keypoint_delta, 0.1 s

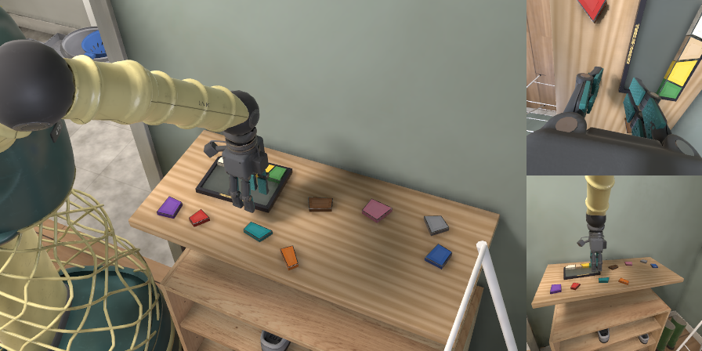R -128 1005 951, 0 100 1, 52 0 86, 47. Base. Camera 1076, -7 71 70, 100 10 0

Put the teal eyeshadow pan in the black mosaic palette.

R505514464500500500501500499 B500500500
